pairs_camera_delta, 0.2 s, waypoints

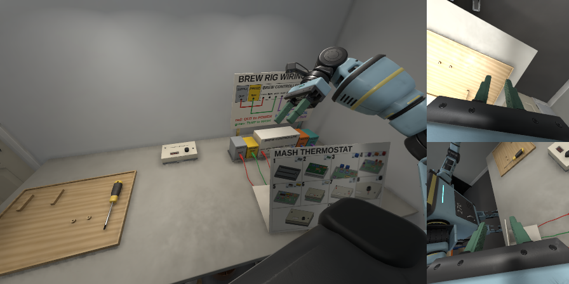R 215 -69 427, -63 78 0, -15 -12 98, 50. L -674 220 273, -1 81 58, -91 24 -35, 30. Base. Head -25 36. Camera 554, 0 -81 -59

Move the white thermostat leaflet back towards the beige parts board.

R: position x=-1 y=+0 z=+0 | L: position x=+0 y=+0 z=+0 | base forward=-10 left=-32 turn_left=-1.0
